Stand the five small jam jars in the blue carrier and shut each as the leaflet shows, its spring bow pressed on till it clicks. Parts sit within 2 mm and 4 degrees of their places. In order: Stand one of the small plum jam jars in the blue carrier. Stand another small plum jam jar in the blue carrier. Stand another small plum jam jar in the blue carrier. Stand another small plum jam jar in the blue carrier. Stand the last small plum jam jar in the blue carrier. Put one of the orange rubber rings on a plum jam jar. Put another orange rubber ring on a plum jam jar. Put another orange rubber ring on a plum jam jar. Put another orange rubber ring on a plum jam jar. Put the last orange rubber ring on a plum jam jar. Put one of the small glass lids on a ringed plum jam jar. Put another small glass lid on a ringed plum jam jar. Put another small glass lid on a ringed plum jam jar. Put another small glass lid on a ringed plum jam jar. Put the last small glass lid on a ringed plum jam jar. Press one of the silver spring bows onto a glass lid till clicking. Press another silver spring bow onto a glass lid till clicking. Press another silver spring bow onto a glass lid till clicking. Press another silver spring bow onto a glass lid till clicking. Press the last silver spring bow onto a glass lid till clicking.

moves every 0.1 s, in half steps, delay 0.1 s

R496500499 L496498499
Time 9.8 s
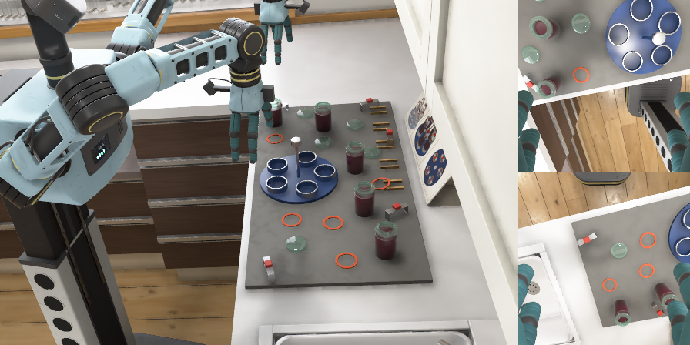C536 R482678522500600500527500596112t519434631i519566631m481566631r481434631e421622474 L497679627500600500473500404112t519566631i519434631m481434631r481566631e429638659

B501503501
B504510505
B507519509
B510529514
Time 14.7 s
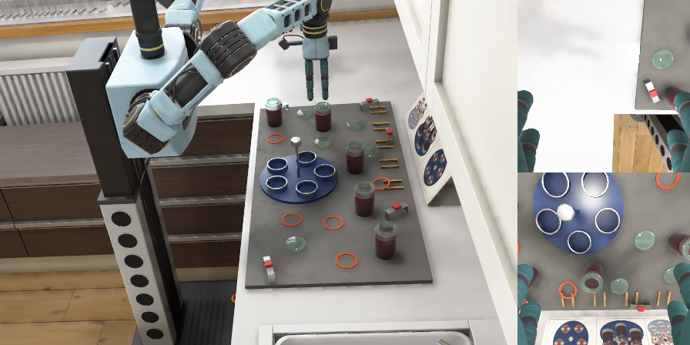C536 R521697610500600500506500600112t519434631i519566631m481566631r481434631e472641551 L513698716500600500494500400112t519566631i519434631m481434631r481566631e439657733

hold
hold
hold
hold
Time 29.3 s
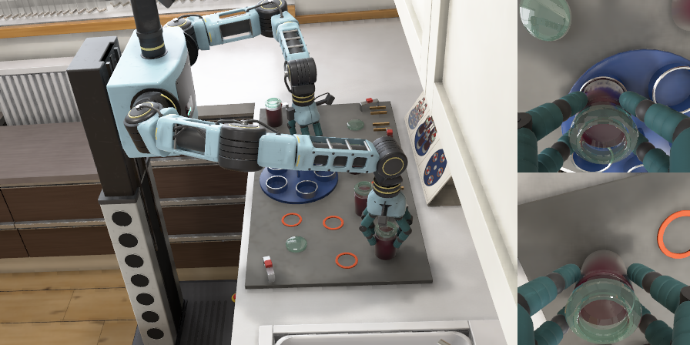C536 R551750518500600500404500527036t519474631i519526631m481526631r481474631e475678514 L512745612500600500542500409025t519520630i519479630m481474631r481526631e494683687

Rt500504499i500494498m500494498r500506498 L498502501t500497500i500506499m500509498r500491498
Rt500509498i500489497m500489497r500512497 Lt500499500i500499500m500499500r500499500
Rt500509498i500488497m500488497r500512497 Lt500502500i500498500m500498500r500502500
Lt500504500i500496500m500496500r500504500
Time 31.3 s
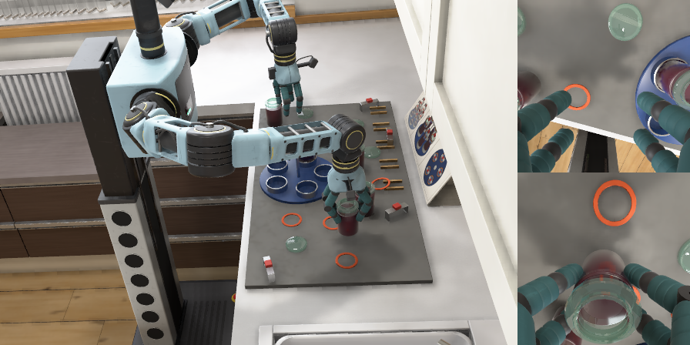C536 R529742534501600499400501495032t519476630i519524631m481523631r481476631e461670502 L501729640501600499524499403053t518535631i519466632m481465631r481535631e482678712

R434490615501458502500 L454532616502518501500
R443492619499458502500 L456526610501518502500
R456494625499458502500 L459520597501516502500
R470494627501458502500 L468514579501514502500
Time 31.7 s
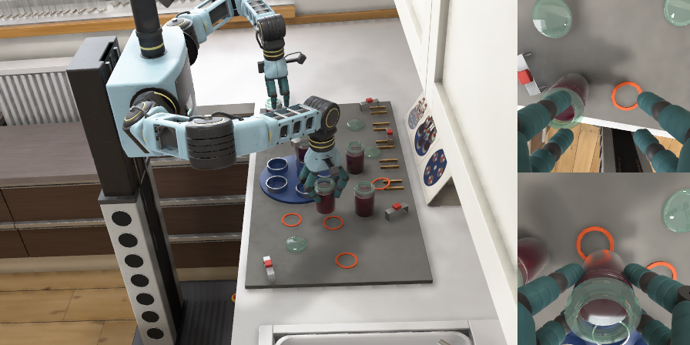C536 R518740554501600499404500470032t519476631i519524631m481523630r481476631e462667504 L493734660501600499513499401053t518535631i519465632m481465631r481535631e466683730

R486494629501458502500 L478508552
R502494629502458501500e564488584
R516496624502460501500e564492592 L495500509
R526496617502462501500e558500592 L498500501502500501500
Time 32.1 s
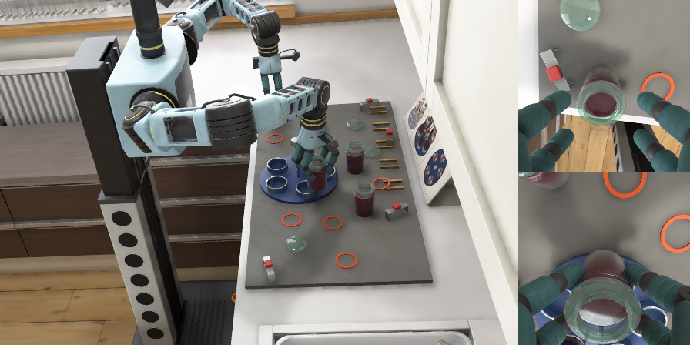C536 R516740576500600499415499447032t519476631i519524631m481523630r481476631e472665515 L490736669500600499508499400053t518535631i519465632m481465631r481535631e454685736

R531496600502466501500e549508586
R529498578502472499500
R521498551502482499500
R512498526502490499500
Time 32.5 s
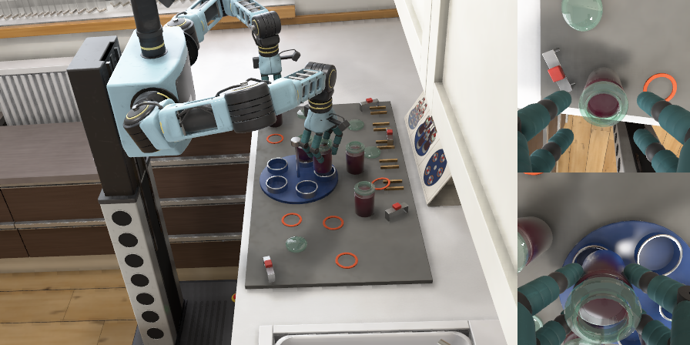C536 R522739593499600499427499432032t519476631i519524631m481523630r481476631e481665530 L490736669500600500508500400053t518535631i519465632m481465631r481535631e454685736

hold
hold
hold
hold
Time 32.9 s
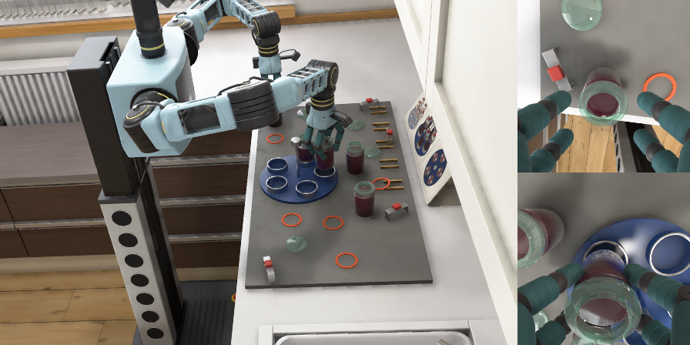C536 R523739595499600499429499430032t519476631i519524631m481523630r481476631e482666533 L490736669500600500508500400053t518535631i519465632m481465631r481535631e454685736

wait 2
R499498496
hold
Rt499509497i501483495m501486496r501515495
hold
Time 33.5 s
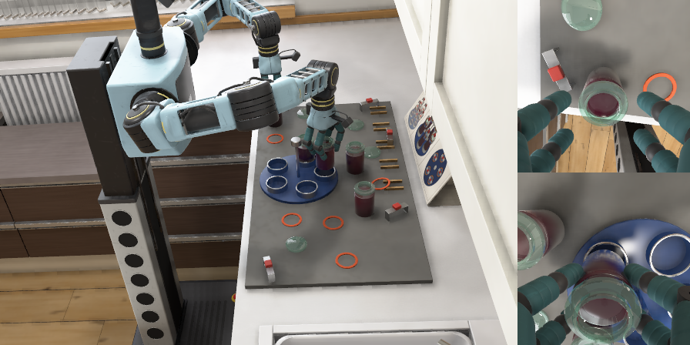C536 R523740595500600500429500430032t519476631i519524631m481523630r481476631e482666533 L490736669500600500508500400053t518535631i519465632m481465631r481535631e454685736

hold
R495508497i501484495m501486496r501515496 L498520499
R493520496501500498500 L499544502
R493530496i501484495m501486496r501515496 L499560502
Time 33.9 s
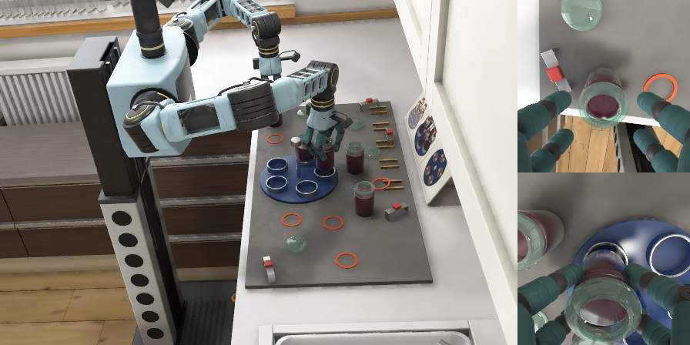C536 R523740595500600500429500430032t519476630i519524631m481523630r481476631e482666533 L490738669500600500508500400053t518535631i519465632m481465631r481535631e454685736

R495532497i501484495m501486496r501515496 L498562501
R497530497i501484495m501486496r501515495 L498550499e504508499
R496526499i501484495m501486496r501515495 L498534499e502504499
Ri501484495m501486496r501515495 L499516498e504498501
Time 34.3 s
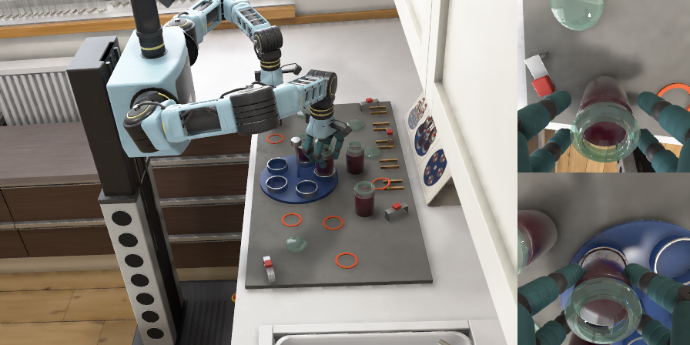C536 R522746594500600500429500430032t519476630i519524631m481523631r481476631e483668533 L490748670499600500508500400053t518535631i519465632m481465631r481535631e454688736

R496506499i501484495m501486496r501515496 L496506499
Ri501484495m501486496r501515496
Ri501484495m501486496r501515496 Lt500495500i500505500m500505500r500495500
Ri501484495m501486496r501515495
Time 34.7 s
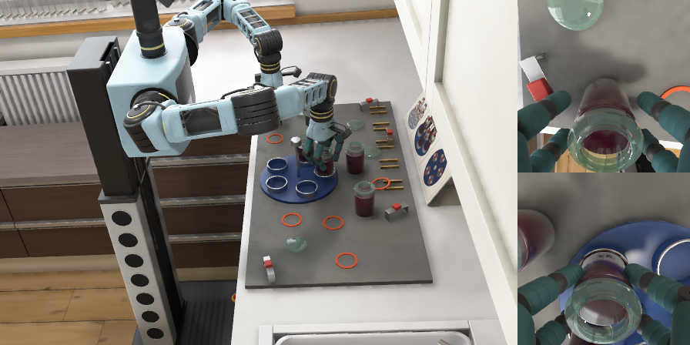C536 R522748595500600500429500430032t519476630i519524631m481523631r481476631e483669533 L490750670500600500508500400051t518534631i519466632m481466631r481534631e454688736

Ri501484495m502486496r502515495 L499498498t500495500i500505500m500505500r500495500
Ri502484495m502486496r502515495 Lt500495500i500506500m500505500r500495500
Ri502484495m502486496r502515496 Lt500495500i500506500m500505500r500495500
Ri502484495m502486496r502515496 Lt500495500i500506500m500505500r500494500
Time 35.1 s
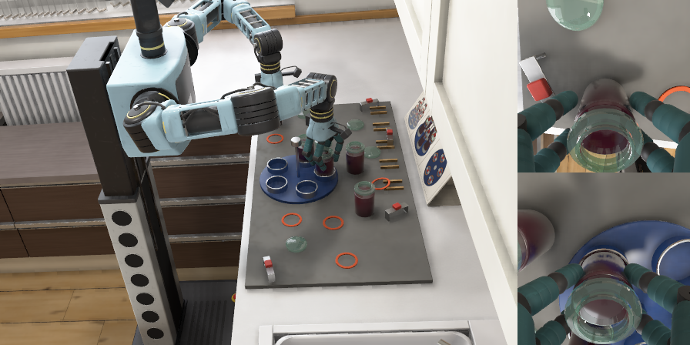C536 R522748595500600500429500430032t519476630i519524631m481523631r481476631e483669533 L490750670500600500508500400040t518528631i519472632m481471631r481529631e454688736

Ri502484495m502486496r502515496 Lt500494500i500506500m500505500r500494500
Ri502484495m502486496r502515495 Lt500497500i500507500m500501500r500500499
R499500498t499507498i501487496m501490497r501511496 Lt500498499i500505499m500504499r500496499
Rt500502499i500496499m500496499r500504499 Lt500494498i500510496m500510497r500489497
Rt500499500i500501500m500501500r500499500 Lt500491497i500513495m500513496r500485496
Rt500497500i500503500m500503500r500497500 Li500512496m500512497
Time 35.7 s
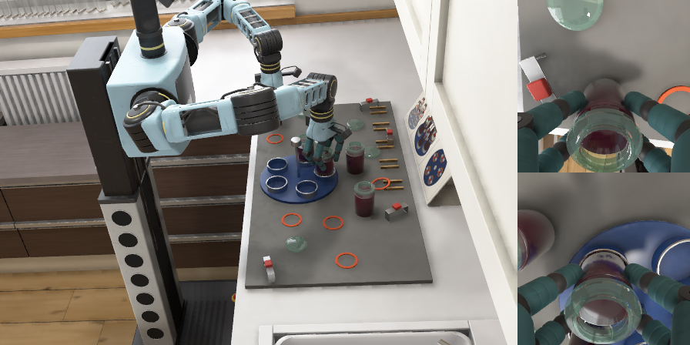C536 R522748595500600500429500430035t519474630i519526631m481524631r481475631e483669533 L490750670500600500508500400030t519524631i519477631m481475631r481526631e454688736

Rt500495500i500505500m500505500r500495500
Rt500492500i500508500m500509500r500492500 Lt500493498r500487497
Rt499494501m500508500
Rt499497501i500504500m500505500r500496500
R496494499i500501500
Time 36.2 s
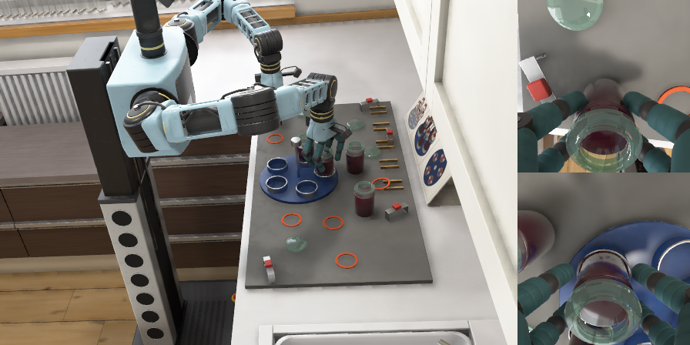C536 R522748594500600500429500430050t519467631i519533631m481532631r481468631e483669533 L490750670500600500508500400030t519523631i519477631m481475631r481525631e454688736

R496474499
R499448498 L499496498
R500418494500504500500 L497482497
R504400486500508500500 L496468491
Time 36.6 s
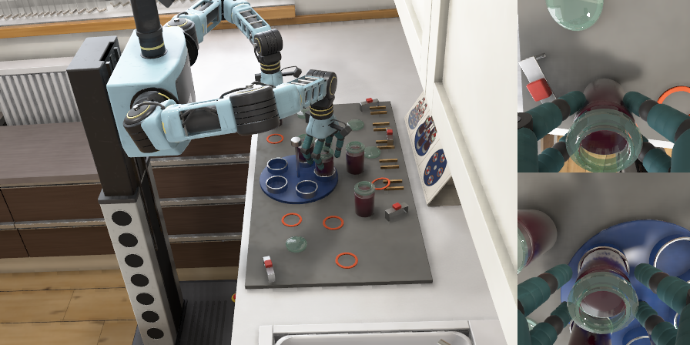C536 R522744595500600500429500430050t518467631i519533631m481533631r481467631e482668532 L490750670500600500508500400030t519523631i519477631m481475631r481525631e454688736

R517412461500516500500 L497460466
R533438432500520500500t500498500i500502500m500502500r500498500 L497462435
R547476409499522502500 L501470405t500492498i500514496m500513497r500486496
R554506399499524502500e488510468 L501480388t500491498i500516495m500515496r500484496
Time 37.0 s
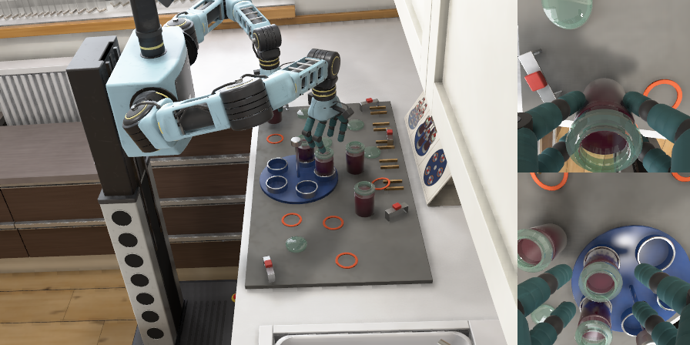C536 R525729589501600500423501436051t518466631i519533631m481534631r481467631e479663528 L490744665500600500508500400030t519523631i519477631m481475631r481525631e459686734

R555526397500524500500e491516471 L500486384t500490497i500517494m500517495r500482495
R552532400500524500500 L498488384m500516495
R546532405499522498500 L496488385
R542526412499520498500 L494490382e577486392
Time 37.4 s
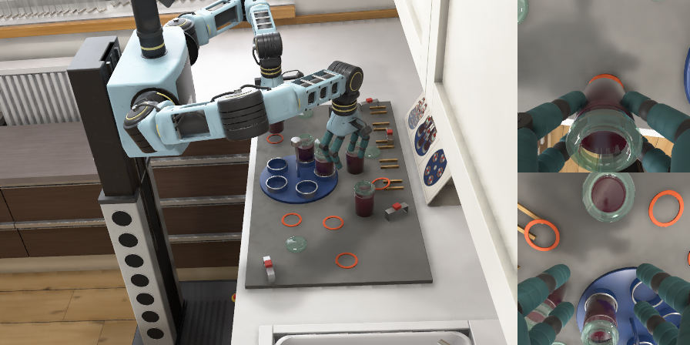C536 R535732572500600501415500447054t518465631i519535631m481535631r481465631e477665522 L491741645500600501508501400029t519523630i519478631m481476631r481525631e477684720

R537518425499518498500 L496492383
R528510443498514499500 L498494384
R515504467 L499492390
L498494400
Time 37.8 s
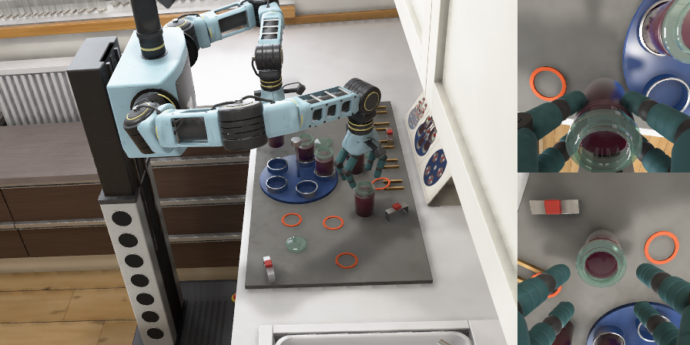C536 R543736557500600500409500458054t518465631i519535631m481535631r481465631e477669520 L491740622499600501508501400029t519523630i519478631m481476631r481525631e492682695

L497494418
L498496439
L499498465
hold
